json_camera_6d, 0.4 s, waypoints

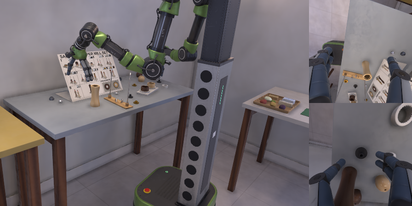R 44 -226 2207, -11 94 31, -36 25 -90, 72, tips 0 -45 145, 12 44 147, -12 43 147. L -385 -140 1362, -9 94 34, -85 -25 46, 126, tips 0 75 145, 12 -74 147, -12 -74 147. Base. Camera 605, 9 -93 -35
{"right": {"position": [0.044, -0.226, 2.207], "rotation": [0.927, 0.209, -0.312, -0.360, 0.253, -0.898], "gripper": 0.072, "thumb": [0.000, -0.045, 0.145], "index": [0.012, 0.044, 0.147], "middle": [-0.012, 0.043, 0.147]}, "left": {"position": [-0.385, -0.140, 1.362], "rotation": [-0.520, 0.252, -0.817, -0.850, -0.250, 0.464], "gripper": 0.126, "thumb": [0.000, 0.075, 0.145], "index": [0.012, -0.074, 0.147], "middle": [-0.012, -0.074, 0.147]}, "base": [0.000, 0.000, 0.000]}

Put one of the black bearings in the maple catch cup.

{"right": {"position": [0.041, -0.197, 2.216], "rotation": [0.927, 0.201, -0.316, -0.361, 0.256, -0.897], "gripper": 0.040, "thumb": [0.000, -0.027, 0.146], "index": [0.012, 0.026, 0.147], "middle": [-0.012, 0.026, 0.147]}, "left": {"position": [-0.385, -0.140, 1.362], "rotation": [-0.520, 0.251, -0.817, -0.850, -0.250, 0.464], "gripper": 0.126, "thumb": [0.000, 0.075, 0.145], "index": [0.012, -0.074, 0.147], "middle": [-0.012, -0.074, 0.147]}, "base": [0.000, 0.000, 0.000]}
